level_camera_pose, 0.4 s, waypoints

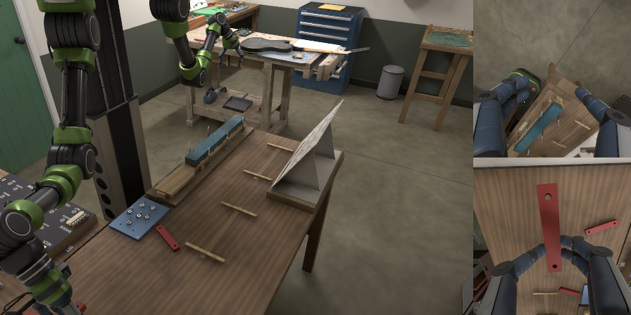R -349 695 390, 0 100 -1, -91 0 42, 18, tips 0 -16 144, 12 18 146, -12 18 146. L -20 639 1809, 0 100 1, 100 0 2, 71, tips 0 45 145, 12 -43 146, -12 -44 146. Base. Camera 1787, 1 57 82, 100 -2 0
R413674347500600499409500542018t500500500i500500500m500500500 L495660702500600501600500502071t500500500i500500500m500500500 B500500500

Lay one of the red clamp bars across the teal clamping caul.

R424677388500600500404500527003t500522490i500479491m500479491 Lt500501499
